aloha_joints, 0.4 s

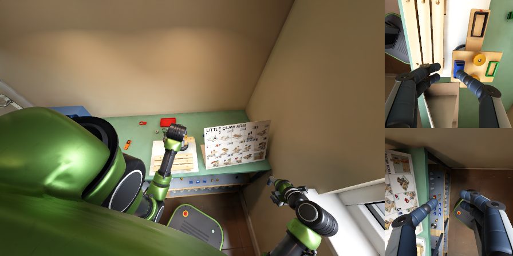R joints 17 -20 142 35 -83 129, 399 -242 982, 26 -1 -97, -75 -63 -19, 41, tips 0 -30 145, 12 28 147, -12 29 147. L joints 7 -9 132 -15 -84 -161, 434 293 960, 3 1 -100, 87 50 3, 29, tips 0 23 146, 12 -24 146, -12 -24 146. Torso joints 656. Base. Camera 97 35 1655, 54 28 -79, 46 -89 0
[0.120, -0.150, 2.310, -0.261, -1.471, -2.807, 0.23, 0.000, 0.023, 0.146, 0.012, -0.024, 0.146, -0.012, -0.024, 0.146, 0.290, -0.349, 2.485, 0.615, -1.444, 2.252, 0.33, 0.000, -0.030, 0.145, 0.012, 0.028, 0.147, -0.012, 0.029, 0.147, 0.656, 0.000, 0.000, 0.000]

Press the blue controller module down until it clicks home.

[0.126, -0.134, 2.319, -0.254, -1.502, -2.819, 0.29, 0.000, 0.030, 0.147, 0.012, -0.023, 0.146, -0.012, -0.024, 0.146, 0.290, -0.349, 2.485, 0.615, -1.443, 2.252, 0.33, 0.000, -0.029, 0.145, 0.012, 0.029, 0.147, -0.012, 0.029, 0.147, 0.657, 0.000, 0.000, -0.001]
